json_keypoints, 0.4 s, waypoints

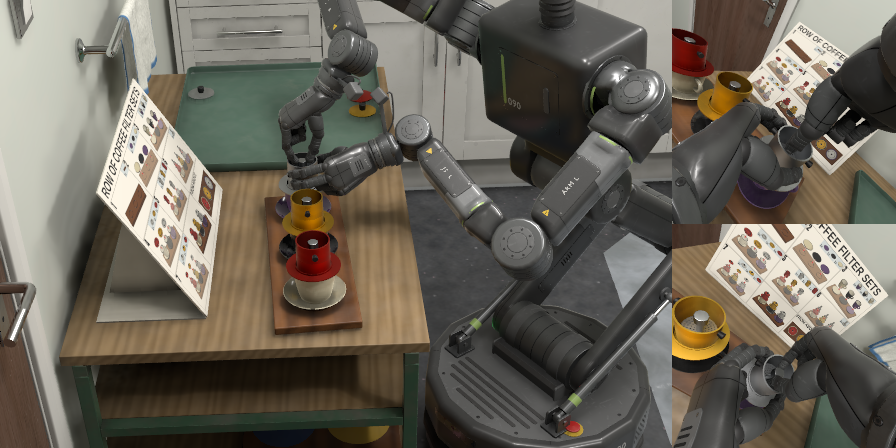R 500 -200 148, 0 1 -100, 91 -42 0, 4, tips 16 34 124, 15 61 125, 7 45 62, -10 43 56, -22 42 51. L 501 -195 120, 40 -82 -41, -90 -44 0, 51, tips 16 -12 124, 25 -78 125, 7 -78 125, -10 -43 56, -22 -42 51. Base. Camera 1378 1208 1099, -47 -69 -56, -82 57 -2
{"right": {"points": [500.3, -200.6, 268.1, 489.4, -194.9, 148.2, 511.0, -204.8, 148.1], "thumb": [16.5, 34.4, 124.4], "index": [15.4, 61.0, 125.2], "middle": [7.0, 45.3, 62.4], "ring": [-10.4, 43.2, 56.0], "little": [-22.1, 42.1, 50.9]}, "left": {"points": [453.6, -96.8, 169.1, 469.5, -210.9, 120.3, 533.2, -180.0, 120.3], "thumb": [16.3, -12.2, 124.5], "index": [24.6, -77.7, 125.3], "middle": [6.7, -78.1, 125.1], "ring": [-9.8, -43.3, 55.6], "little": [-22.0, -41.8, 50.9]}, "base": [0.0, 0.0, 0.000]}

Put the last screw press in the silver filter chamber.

{"right": {"points": [499.4, -200.7, 267.7, 498.1, -190.5, 147.7, 501.9, -210.1, 147.7], "thumb": [18.4, 51.3, 118.4], "index": [18.3, 44.7, 119.5], "middle": [6.9, 45.4, 62.3], "ring": [-10.7, 42.8, 55.6], "little": [-21.7, 42.1, 50.9]}, "left": {"points": [453.7, -96.9, 169.5, 476.3, -207.8, 120.8, 526.7, -183.4, 120.8], "thumb": [18.0, -42.8, 117.6], "index": [22.8, -63.1, 122.6], "middle": [6.1, -63.6, 121.3], "ring": [-9.9, -43.5, 55.5], "little": [-21.6, -41.8, 50.8]}, "base": [0.0, -0.1, 0.000]}
